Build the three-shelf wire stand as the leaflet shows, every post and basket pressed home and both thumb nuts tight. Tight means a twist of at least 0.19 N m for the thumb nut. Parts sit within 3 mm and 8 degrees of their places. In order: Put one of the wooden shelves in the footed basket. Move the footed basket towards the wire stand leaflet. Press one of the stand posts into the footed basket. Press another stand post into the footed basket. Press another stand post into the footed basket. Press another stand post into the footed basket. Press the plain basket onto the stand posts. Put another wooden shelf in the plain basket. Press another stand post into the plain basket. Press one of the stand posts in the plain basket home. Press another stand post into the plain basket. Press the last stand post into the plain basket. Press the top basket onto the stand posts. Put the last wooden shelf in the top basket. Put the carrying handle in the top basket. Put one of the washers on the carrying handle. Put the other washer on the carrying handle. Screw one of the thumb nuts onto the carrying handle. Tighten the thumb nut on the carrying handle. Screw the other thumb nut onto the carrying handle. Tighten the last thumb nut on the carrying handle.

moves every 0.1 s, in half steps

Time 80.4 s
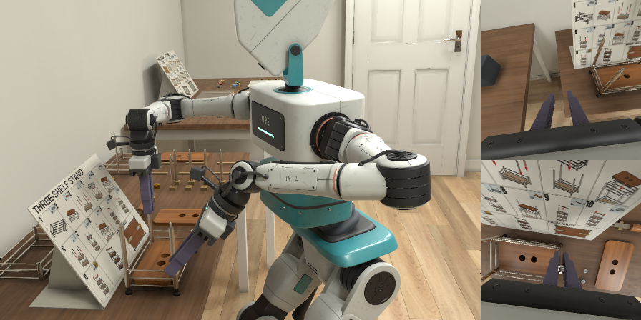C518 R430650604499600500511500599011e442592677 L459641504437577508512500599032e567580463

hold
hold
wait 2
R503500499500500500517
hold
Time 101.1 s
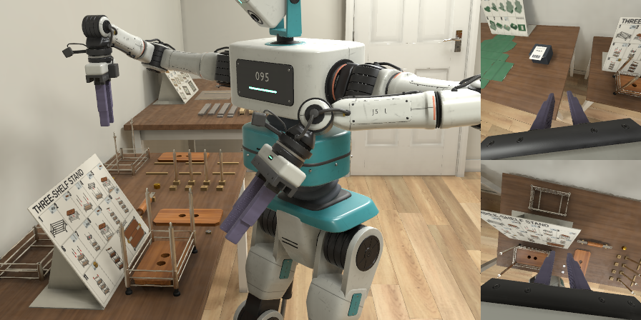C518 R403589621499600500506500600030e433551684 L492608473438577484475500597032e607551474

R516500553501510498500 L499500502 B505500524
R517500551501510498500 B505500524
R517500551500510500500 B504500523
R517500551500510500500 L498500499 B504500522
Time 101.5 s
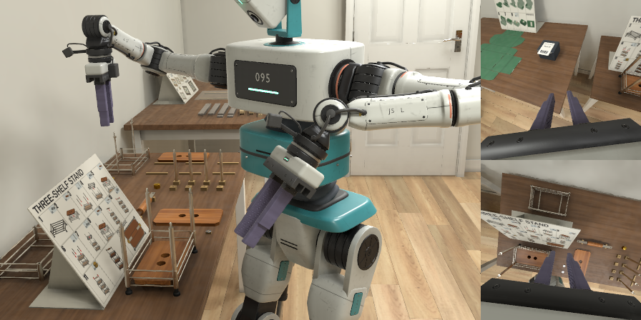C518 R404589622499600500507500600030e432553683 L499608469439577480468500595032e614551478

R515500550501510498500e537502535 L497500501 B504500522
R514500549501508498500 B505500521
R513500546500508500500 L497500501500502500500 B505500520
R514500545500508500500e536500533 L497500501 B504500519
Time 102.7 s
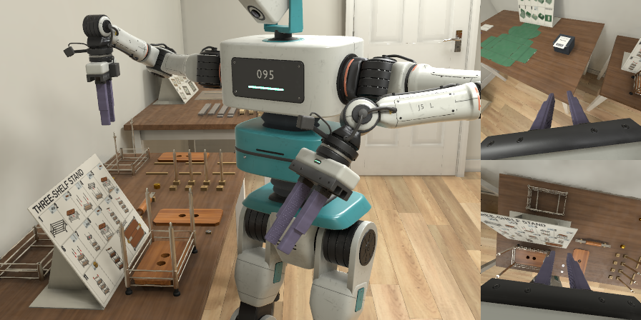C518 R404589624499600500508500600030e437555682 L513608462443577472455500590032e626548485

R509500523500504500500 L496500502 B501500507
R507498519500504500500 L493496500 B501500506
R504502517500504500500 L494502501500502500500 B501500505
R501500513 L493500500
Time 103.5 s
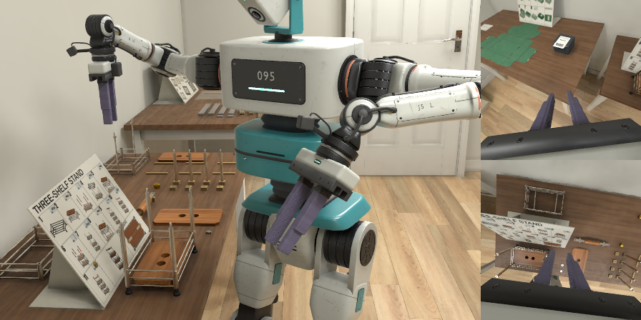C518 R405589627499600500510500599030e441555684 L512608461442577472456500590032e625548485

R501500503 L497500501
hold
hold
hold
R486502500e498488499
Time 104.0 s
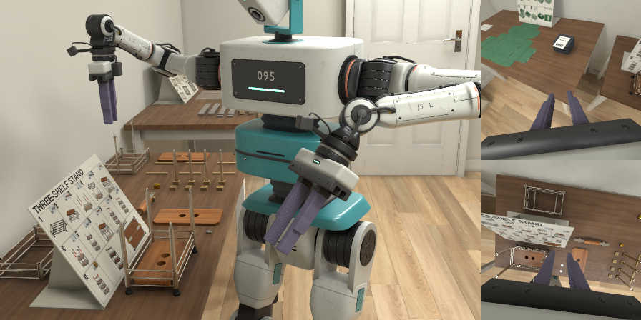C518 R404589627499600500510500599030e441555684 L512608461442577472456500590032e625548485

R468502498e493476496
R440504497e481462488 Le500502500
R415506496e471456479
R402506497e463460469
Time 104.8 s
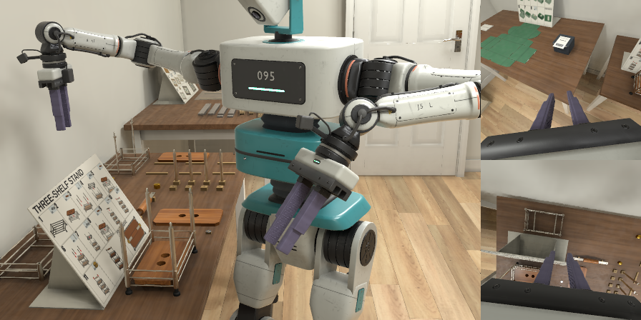C518 R368593627500600500510500599030e426545672 L512608462442577472456500590032e625547485

R409536501
R426554498
R443570497
R464582501
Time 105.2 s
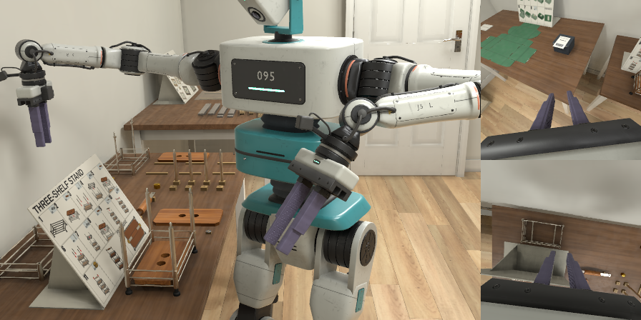C518 R353606627500600500510500599030e418550663 L512608461442577472456500590032e625548485

R480588502
R490588501
R494588498
R498590499
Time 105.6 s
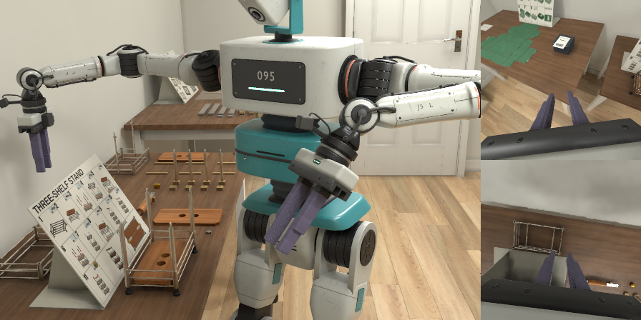C518 R351625627500600500510500599030e417551662 L512608461442577472456500590032e625548485

R501590498
R503588499
R504588500
R502584501
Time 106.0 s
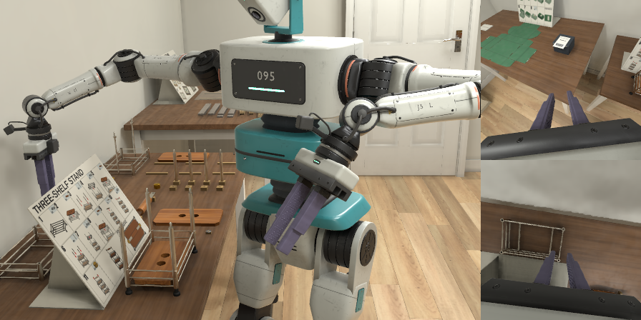C518 R352645627500600500510500599030e416553660 L512608461442577472456500590032e625548485

R501576498500500500500
R499558502
R502536501
R502516501
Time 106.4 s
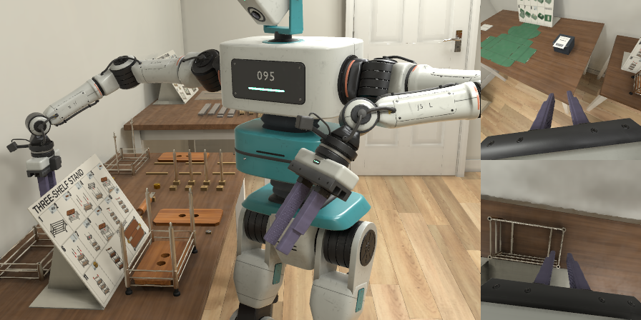C518 R352656627500600500510500599030e414558657 L512608461442577472456500590032e625548485

hold
hold
R498506499
R498512499
R498524499
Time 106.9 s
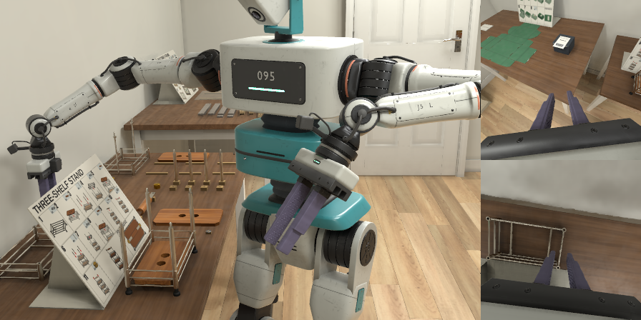C518 R352658627499600500510500599030e413558656 L512608461442577472456500590032e625548485

R498534499
R499540497
R497538501
R498536499
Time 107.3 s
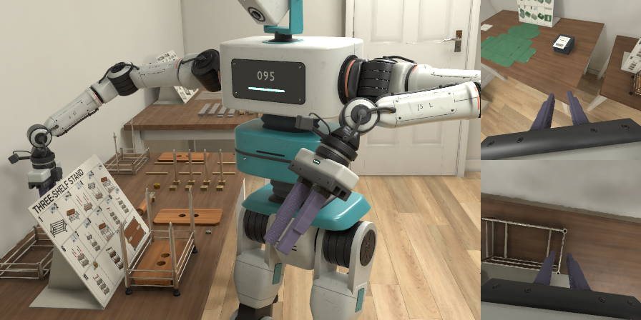C518 R352665627500600500510500599030e412562653 L512608461442577472456500590032e625548485

R497532501
R499528502
R499524502
R500524500
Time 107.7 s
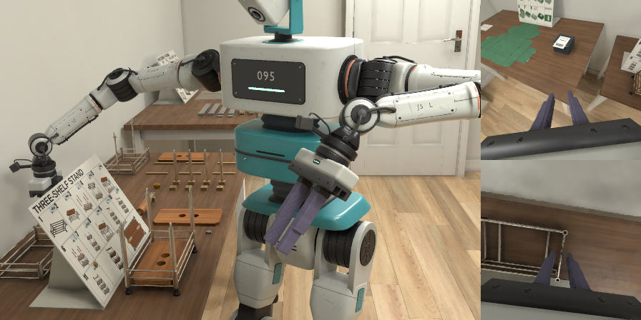C518 R351672627500600500510500599030e411566651 L512608461442577472456500590032e625548485

R500524500
R501524498
R498522499
R498518499
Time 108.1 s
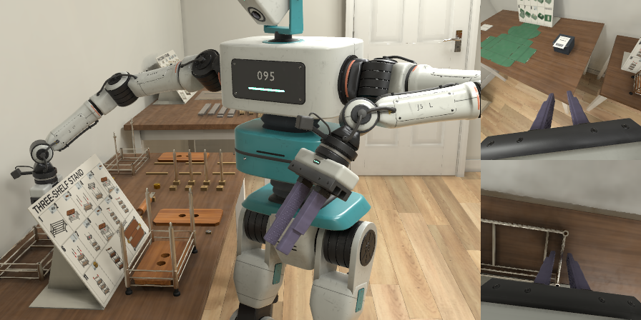C518 R351677627500600500510500599030e411569648 L512608461442577472456500590032e625548485

R500516500
R500514500
R500512500
R500508500
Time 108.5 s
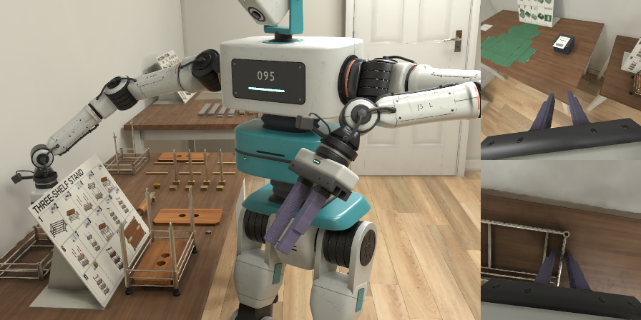C518 R351680627500600500510500599030e411572647 L512608461442577472456500590032e625548485

R500504500
R500502500
hold
hold
R500500500500502500470
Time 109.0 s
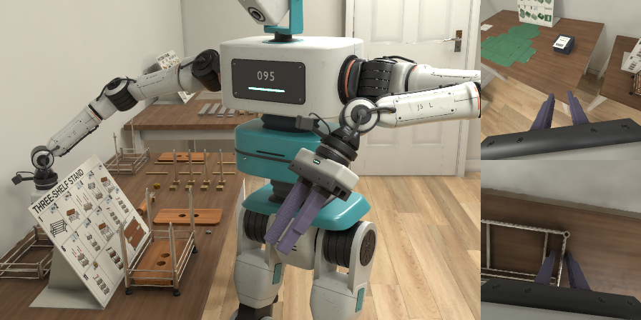C518 R351681627499600500510500599030e411572647 L512608461442577472456500590032e625548485

hold
hold
hold
hold
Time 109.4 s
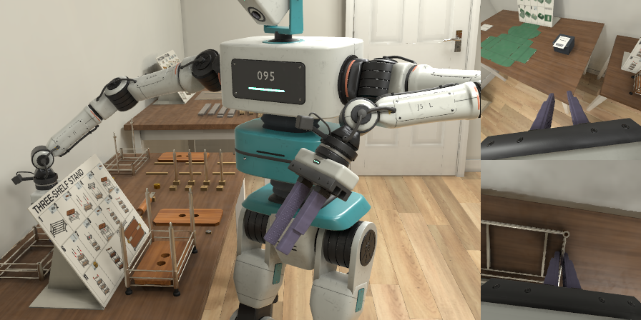C518 R351681627500600500511500599004e411572647 L512608461442577472456500590032e625548485

hold
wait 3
R500496500
R500490500
R498480499
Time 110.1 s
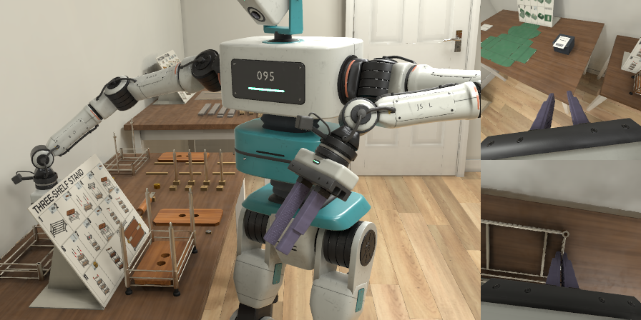C518 R351680627500600502511498599004e411571647 L512608461442577472456500590032e625548485

R498470499
R499458497
R501440498
R499422497
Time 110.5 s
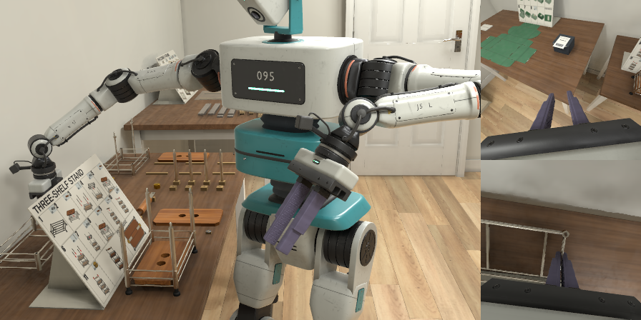C518 R351670627499600502511498599004e411566651 L512608461442577472456500590032e625548485

R500410496
R499404494
R499404494
R498406499
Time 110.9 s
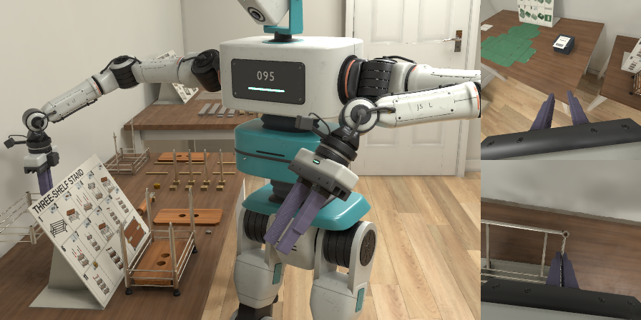C518 R351650626499600502511498599004e414557657 L512608461442577472456500590032e625548485

R500408500
R502408501
R503408499
R501408498
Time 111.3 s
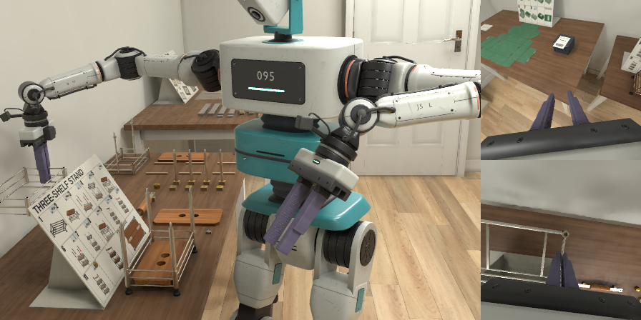C518 R351630627500600502511498599004e416552661 L512608461442577472456500590032e625548485

R500408500497500501500
R501406498
R505404496
R520412494e510496511
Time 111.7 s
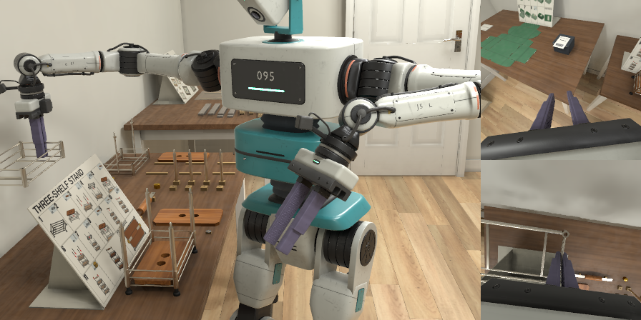C518 R352610627499600502511498599004e417550662 L512608461442577472456500590032e625548485

R541428495
R565454494e535478541
R585480490
R593496488
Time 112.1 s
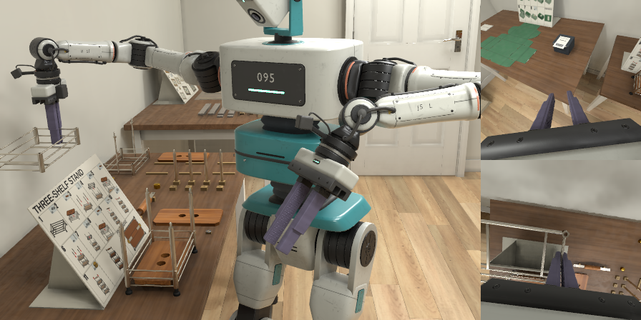C518 R367602625498600503511497599004e424546670 L512608461442577472456500590032e625548485

R595500489e551478547
R591500487
R590500486
R589500488
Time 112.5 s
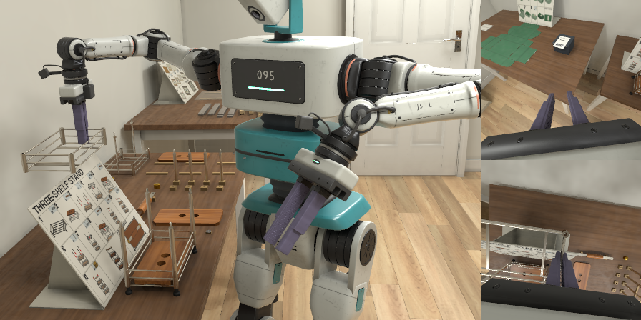C518 R387603623498600503511497599004e434541678 L512608461442577472456500590032e625547485

R582498486
R564498489
R540500493
R518500495
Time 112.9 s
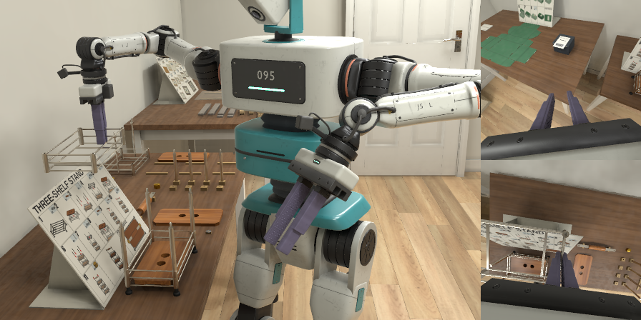C518 R399603622499600503511498599004e440539682 L512608461442577472456500590032e625547485

R507498497
hold
R499496497493500500500
hold
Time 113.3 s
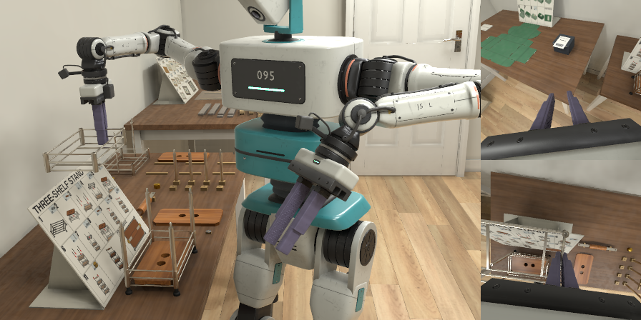C518 R399603621500600501511499599004e441539683 L512608461442577472456500590032e625547485

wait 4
R501496498
hold
hold
R500496496
L500500500 B500500499
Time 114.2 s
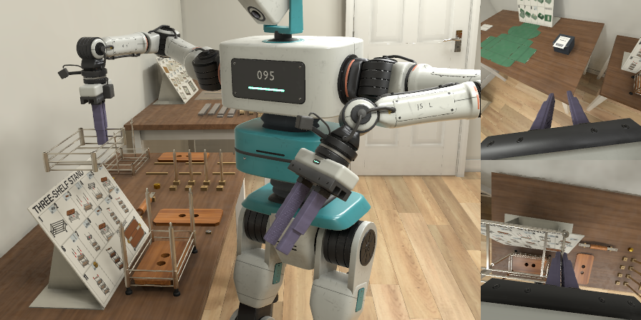C518 R399603621500600501511499599004e441539683 L512608461442577472456500590032e625547485

R499496494 L497500501 B499500497
R497496493494498501500 L494500501500502500500 B499500495
R496498491 L494500501 B499500493
R497498486497498501500 L494500501 B499500492
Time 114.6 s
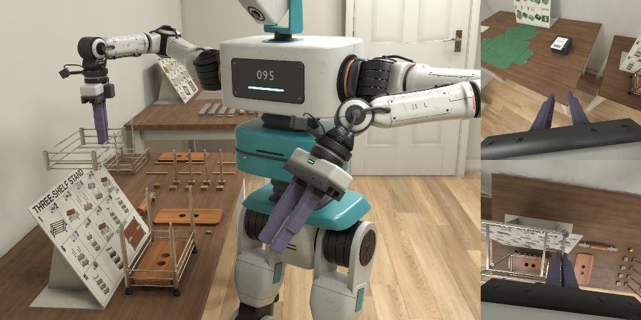C518 R399603622499600500512500599004e442539684 L509608462442577474458500591032e623547483

R496496483497498501500 L494500501 B498500491
R496496481496496500500 L494500501500502500500 B498500489
R494496480494496501500 L494500501 B498500488
R493496474496496502500 L494500501 B497500486
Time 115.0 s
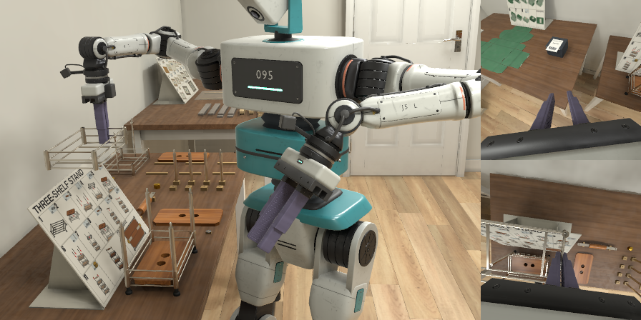C518 R399603623499600500512500599004e441540685 L504608464441577476462500593032e619547480

R491496470497496501500 L494500501 B497500485
R490496467496494500500 L496498502500502500500 B497500484
R489498465496494500500 L494500501 B497500483
R489496462496494502500 L494500501 B496500481
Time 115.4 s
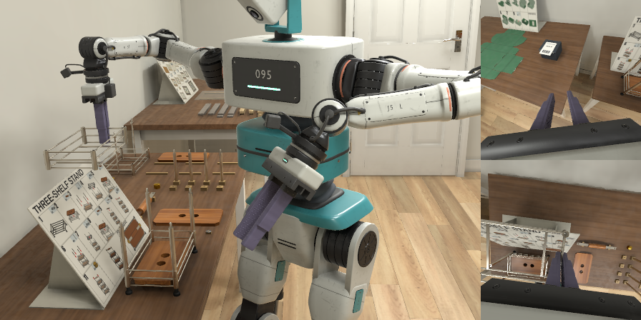C518 R399603625500600501513499599004e440542687 L497608468440577480468500595032e613546477

R490496460496492502500 L496500502 B496500480
R488496459494492501500 L497498501500502500500 B496500480
R487496454496492500500 L497500501 B496500479
R486496451497492501500 L497500501 B496500478
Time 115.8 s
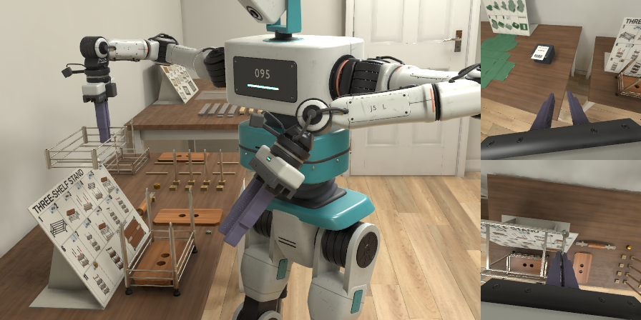C518 R400603626500600501514499599004e439546689 L490608472438577484475500597032e606546473

R486498451496492502500 L496500502 B496500477
R486498451494492501500 B496500477
R485496450496490500500 B495500476
R484496447496490500500 L500500500 B495500476
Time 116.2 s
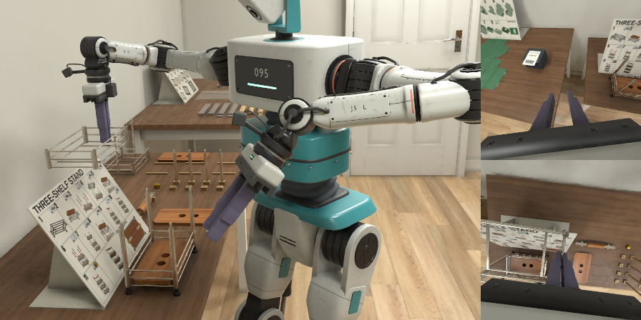C518 R400603626500600501514499599004e437552689 L482608478437577489482500598032e598546470

R485496445494490501500 L499500502 B495500476
R483496444496490502500 B496501475
R483496444496490502500 L500500500500502500500 B496501475
R483496444494490501500 B495500476
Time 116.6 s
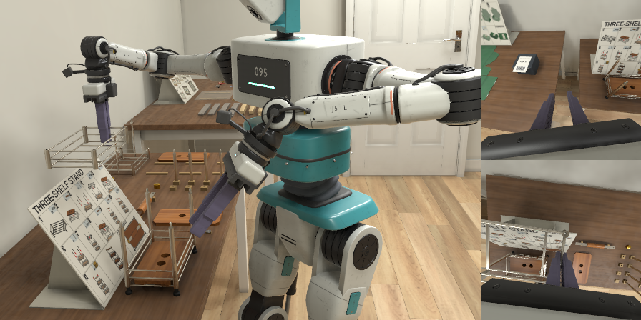C518 R400603626499600501514499599004e437557688 L475608483437577494490500599032e589546467

R483496444494490501500 L500498500 B495500476
R485496445497490501500 B495500476
R485496445497492501500 B496500476
R485496445494490501500 B496500477
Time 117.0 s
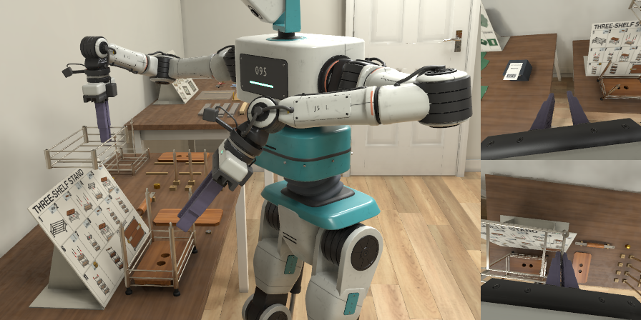C518 R400603626500600501515499599004e437561686 L468608490436577499497500600032e581546465

R484496447494490501500 L503500499 B496500478
R486498448496490502500 B496500478
R486496448496492502500 L504500498 B496500479
R486496451494492501500 L504500498500498500500 B496500480
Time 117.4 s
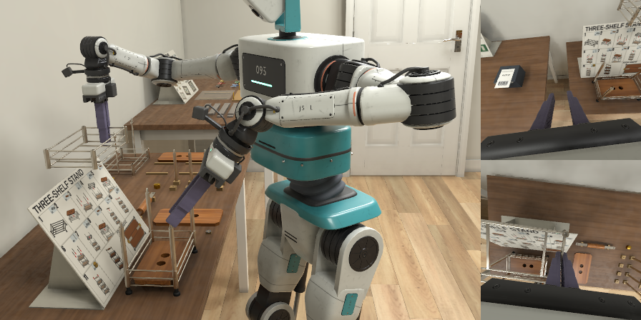C518 R399603626499600501514500599004e438563684 L463608496437577503504500600032e574546464

R488496452496492500500 L504500498 B496500481
R489496455497492501500 L504500498 B496500482
R487496456496492502500 L503500495 B497500483
R488496459494492501500 L505500496 B497500484
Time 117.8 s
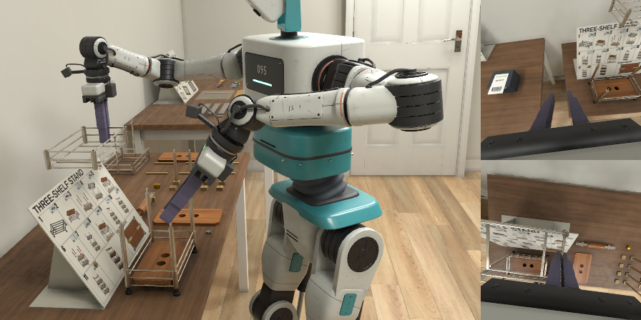C518 R399603625499600501513499599004e440563682 L460608500437577506508500600032e569546463

R490496460494492501500 L504500498499498502500 B497500486
R492498464496494502500 L504500498 B498500487
R493496467496494502500 L505500496 B498500489
R492496469496494500500 L505500496 B498500490
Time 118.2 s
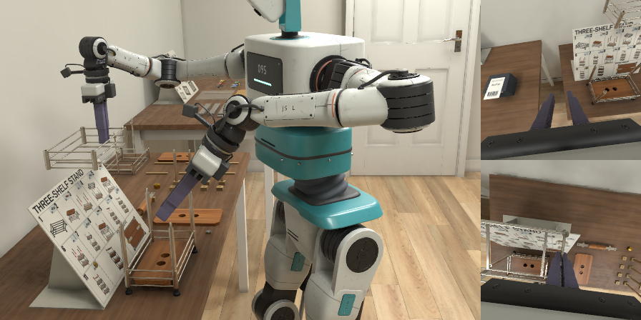C518 R399603624499600500512500599004e441563680 L458608503436577507511500599032e566547463

R494496472496496500500 L505498496502498501500 B498500491
R495496478496496502500 L505498496 B499500493
R496496481 L505500496500498500500 B499500495
R497496482497498501500 L505500496 B499500496
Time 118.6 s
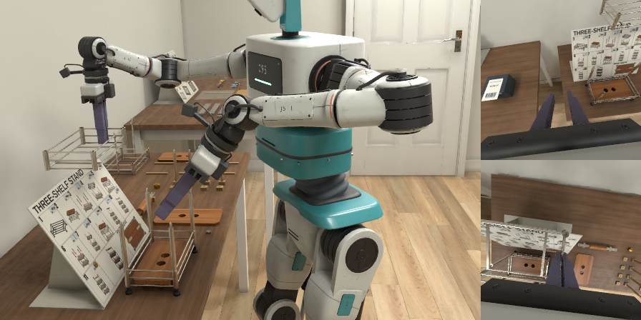C518 R399603622499600500512500599004e442563678 L457608504436577508512500599032e565547463

R500498486496498500500 L505500496
R499498490496498500500 L507498497500498500500
R498496492 L507500497
R499496494497498501500 L503500495
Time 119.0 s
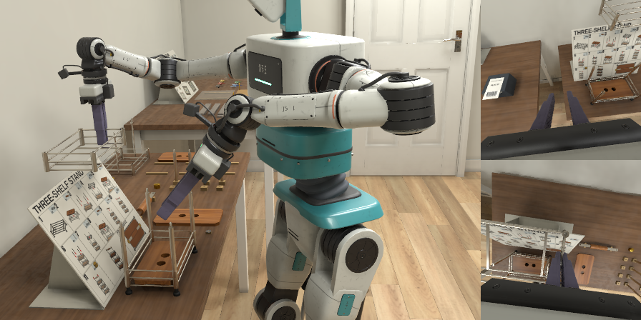C518 R399603621500600501511499599004e441562676 L458608504436577507511500599032e566547463

R500496496 L502500497
hold
hold
R512500496e501494506
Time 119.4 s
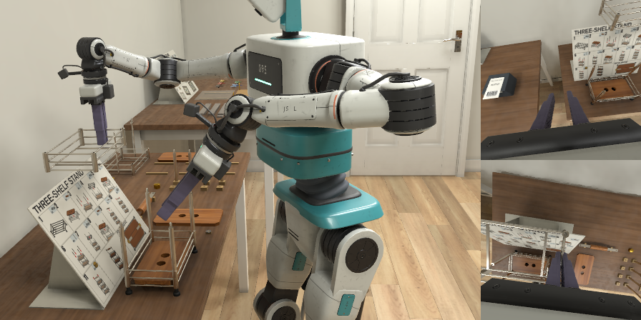C518 R399603620499600501510499599004e441562676 L458608504436577507511500599032e566548463

R526502488e503488514 Le500500500
R550508482e505484522
R570512476e507482526
R579510470e507472523
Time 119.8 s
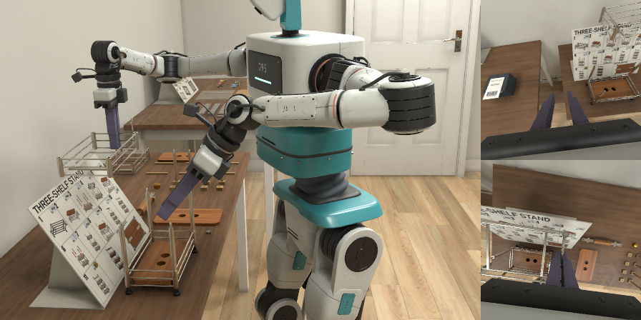C518 R411606616499600501510499599004e442559680 L458608504436577507511500599032e566547463

R583512467494500498500e503476514
R583512467 Le502504501
R583510467
R578512467
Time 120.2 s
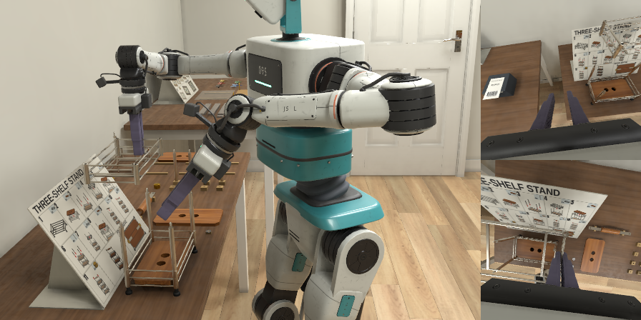C518 R428609609499600500511500599004e443557682 L458607504436577507511500599032e566548463

R573518468
R562524473
R549530479
R537534483
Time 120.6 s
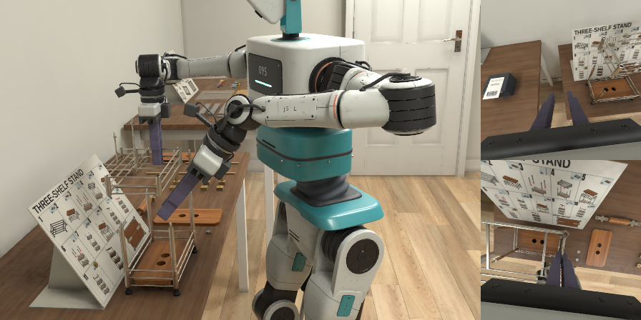C518 R441616604499600500511500599004e442561678 L458608504436577507511500599032e566548463

R528536489
R524534492
R519532493
R510528495
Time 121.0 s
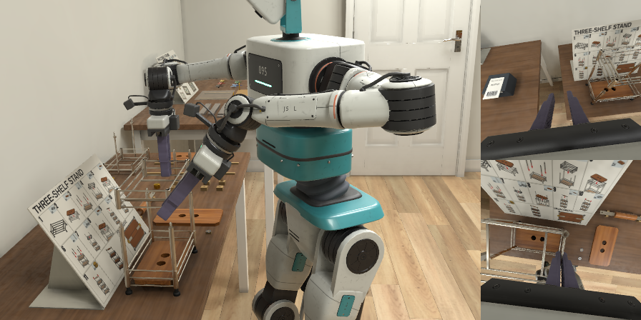C518 R445624603499600500511500599004e442565677 L458608504436577507511500599032e566548463

R504524498
R501520498
R501516498
R499510497
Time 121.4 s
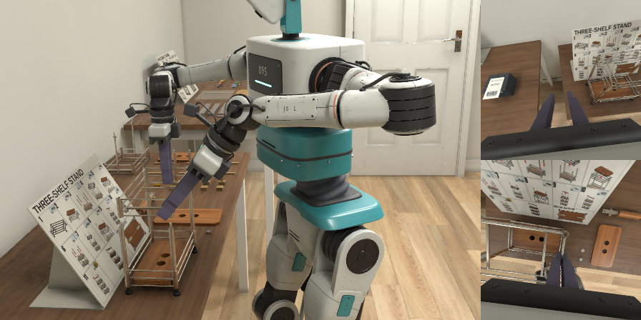C518 R446628603499600500511500599004e442567677 L458608504436577507511500599032e566548463

R499506497
hold
hold
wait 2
R500498500
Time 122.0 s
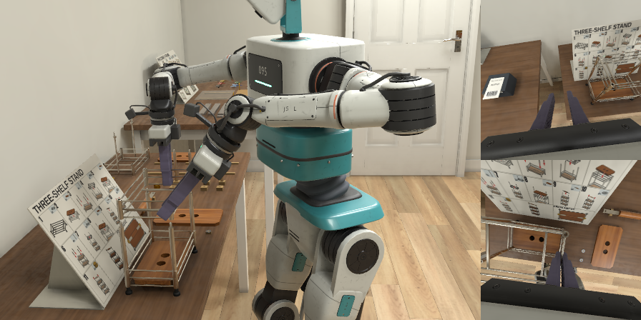C518 R446629602499600500510500599004e442568677 L458608504436577507511500599032e566548463

R500500500
R500502500
R499502497
R499502497
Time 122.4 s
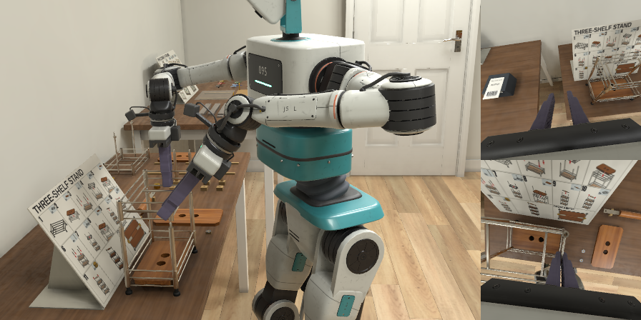C518 R446630602499600500511500599004e442568677 L458608504436577507511500599032e566548463

R499502497
R498502499
R498502499
R501504498
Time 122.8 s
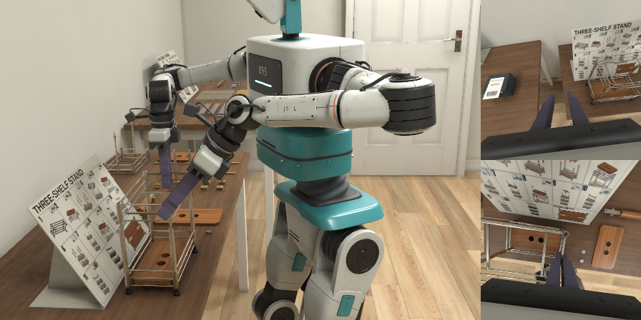C518 R445631602500600500511500599004e442569677 L458608504436577507511500599032e566548463

R501504498
R500506500
R501504498
R499504497
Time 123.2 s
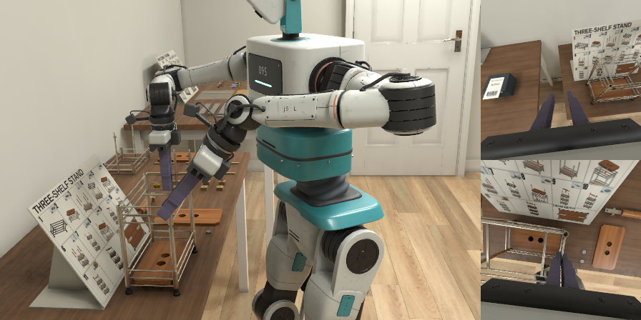C518 R445633602499600500511500599004e443569677 L458608504436577507511500599032e566548463

R499504497
R501504498
R501504498
R501504498
